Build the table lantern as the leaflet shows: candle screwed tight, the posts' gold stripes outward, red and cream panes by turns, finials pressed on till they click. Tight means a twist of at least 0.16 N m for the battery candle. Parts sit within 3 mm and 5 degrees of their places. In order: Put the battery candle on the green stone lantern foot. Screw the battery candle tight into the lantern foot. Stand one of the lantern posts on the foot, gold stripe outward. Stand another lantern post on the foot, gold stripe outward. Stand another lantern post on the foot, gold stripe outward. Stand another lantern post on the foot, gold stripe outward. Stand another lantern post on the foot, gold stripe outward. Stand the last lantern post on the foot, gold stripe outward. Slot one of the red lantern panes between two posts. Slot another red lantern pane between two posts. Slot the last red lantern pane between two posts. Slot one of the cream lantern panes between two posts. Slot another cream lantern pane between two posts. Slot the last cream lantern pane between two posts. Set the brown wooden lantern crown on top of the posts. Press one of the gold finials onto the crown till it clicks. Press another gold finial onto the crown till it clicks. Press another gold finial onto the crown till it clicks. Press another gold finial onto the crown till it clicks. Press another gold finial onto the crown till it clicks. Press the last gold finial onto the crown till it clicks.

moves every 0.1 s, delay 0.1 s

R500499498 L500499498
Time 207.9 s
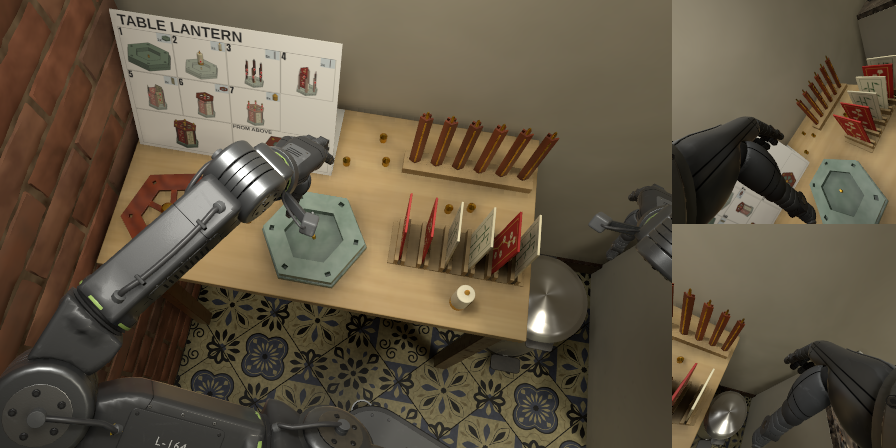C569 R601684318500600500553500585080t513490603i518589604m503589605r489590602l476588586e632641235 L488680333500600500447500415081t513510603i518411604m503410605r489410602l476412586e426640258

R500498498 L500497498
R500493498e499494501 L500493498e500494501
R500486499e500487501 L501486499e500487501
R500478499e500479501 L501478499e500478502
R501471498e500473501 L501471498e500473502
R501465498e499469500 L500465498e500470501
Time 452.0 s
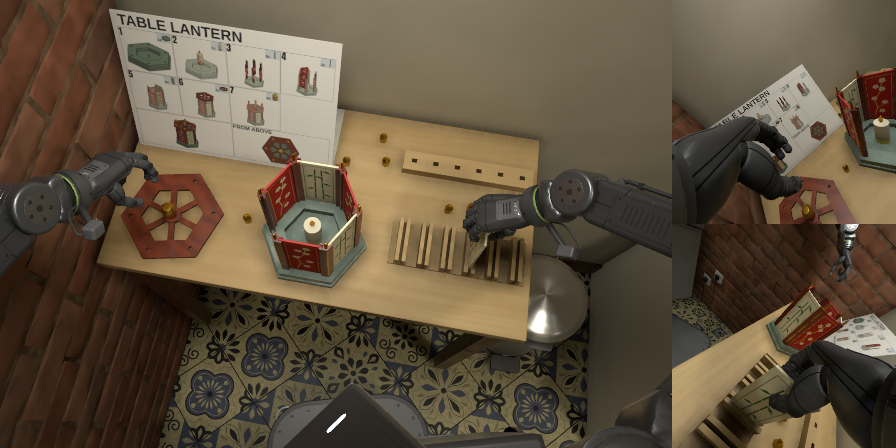C569 R562726329500600500401500510011t512527605i518551606m503551605r489552602l477553592e621640279 L421699341527596505463516409030t512482605i520440605m506439605r492466555l482467550e379634252

Rt500505500i500494500m500495500r500494500l500494500
Rt500505500i500494500m500495500r500494500l500494500
Rt500505500i499495500m500495500r500494500
Rt500503499i499497499m500500499r500494500l501495500
R500500499
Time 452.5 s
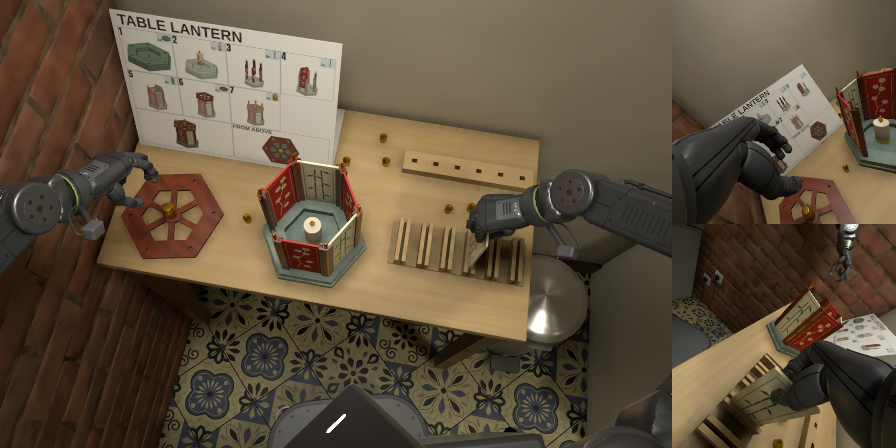C569 R562726329500600500401500510001t512531605i518545606m503545606r489543603l476544592e621640279 L421699341527596505463516409030t512482605i520440605m506439605r492466555l482467550e379634252

Ri500499499r500498499
Ri500500499r501498499
R500497499
R500494499
R500489499
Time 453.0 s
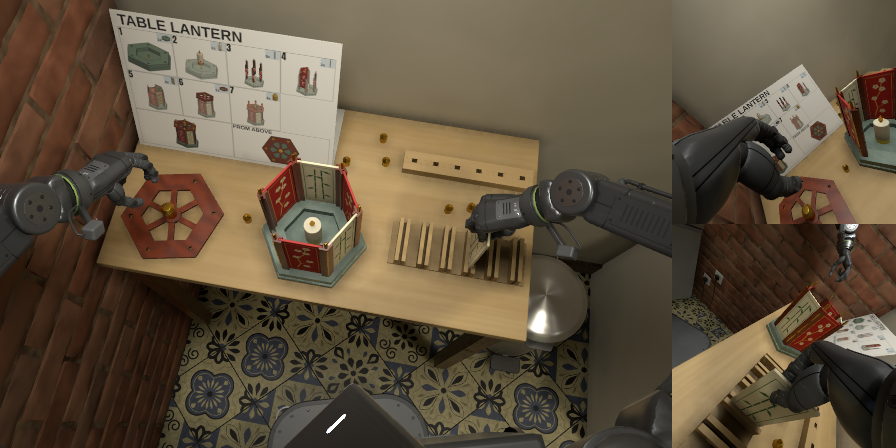C569 R562726329500600500401500510002t512529605i517543606m503546604r490541602l477542592e621640279 L421699341527596505463516409030t512482605i520440605m506439605r492466555l482467550e379634252

R500485499r499500500
R500482499
R501481499
R501483499
R500487499
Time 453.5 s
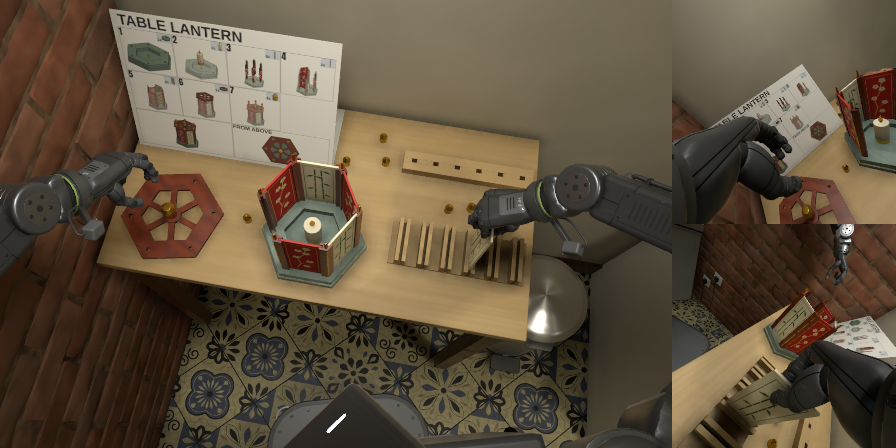C569 R562720329500600500401500510002t512530605i517543606m503546604r489542603l477542592e622637277 L421699341527596505463516409030t512482605i520440605m506439605r492466555l482467550e379634252

R500492499
hold
hold
hold
hold
R493492499
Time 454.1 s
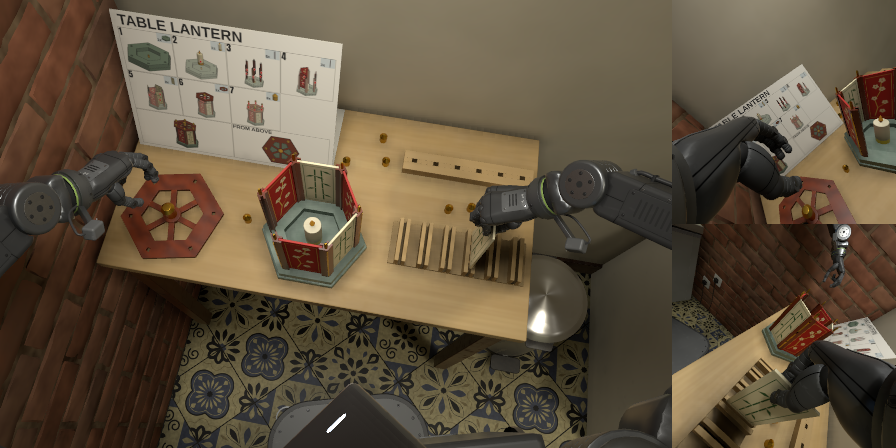C569 R562718329500600500401500510002t512530605i517543606m503546604r488542603l477542592e623637277 L421699341527596505463516409030t512482605i520440605m506439605r492466555l482467550e379634252

R485484499500498500500
R472471498500496500500
R461461498500495500500e491484515
R451452498500494500500e486479522
R444446498500494500500
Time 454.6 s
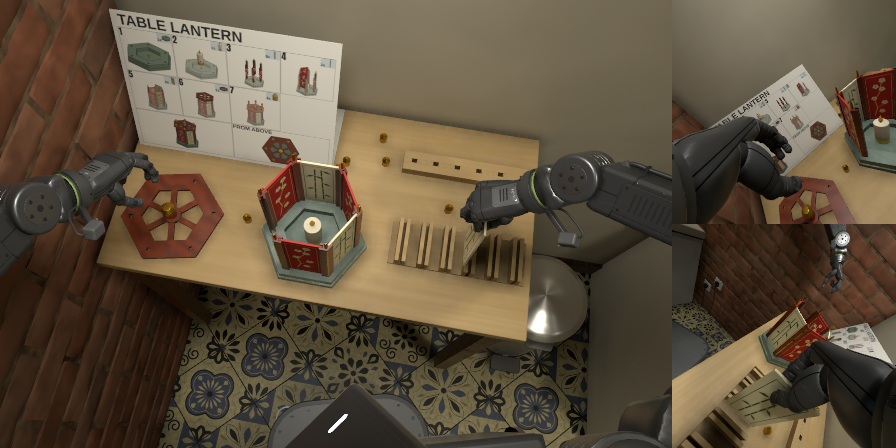C569 R554709329500600500400500506002t512530605i517543606m503546604r488542603l477542592e621632281 L421699341527596505463516409030t512482605i520440605m506439605r492466555l482467550e379634252

R441443497500494500500
R440442496501495500500
R440442495
R439442495500497500500e468468528
R439443495
